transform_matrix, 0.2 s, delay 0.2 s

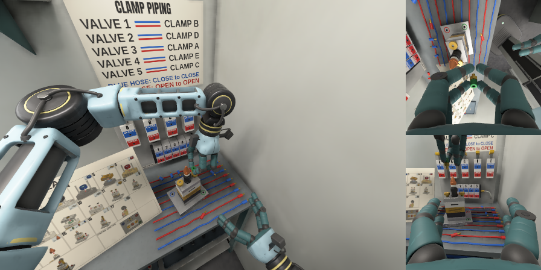R 357 -65 1011, 77 64 7, 64 -77 0, 112, tips 19 -66 131, 19 66 131, -19 66 131, -19 -66 131. L 421 72 1118, -15 20 -97, -79 -61 0, 2, tips 19 12 129, 19 -6 128, -19 -12 130, -19 14 130. Base. Camera 137 13 1475, 77 12 -62, 16 -99 0
right matrix: -0.051 0.641 0.766 0.357 -0.044 -0.767 0.640 -0.065 0.998 -0.001 0.067 1.011; gripper: 0.112; thumb: 0.019 -0.066 0.131; index: 0.019 0.066 0.131; middle: -0.019 0.066 0.131; ring: -0.019 -0.066 0.131
left matrix: 0.592 -0.792 -0.148 0.421 -0.767 -0.610 0.199 0.072 -0.248 -0.004 -0.969 1.118; gripper: 0.002; thumb: 0.019 0.012 0.129; index: 0.019 -0.006 0.128; middle: -0.019 -0.012 0.130; ring: -0.019 0.014 0.130
base: 0.000 0.000 0.000

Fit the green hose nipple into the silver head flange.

right matrix: -0.051 0.642 0.765 0.358 -0.043 -0.767 0.641 -0.065 0.998 0.000 0.067 1.011
left matrix: 0.580 -0.803 -0.136 0.451 -0.779 -0.596 0.195 0.044 -0.238 -0.007 -0.971 1.093; index: 0.019 -0.007 0.128; middle: -0.019 -0.005 0.128; ring: -0.019 0.007 0.128
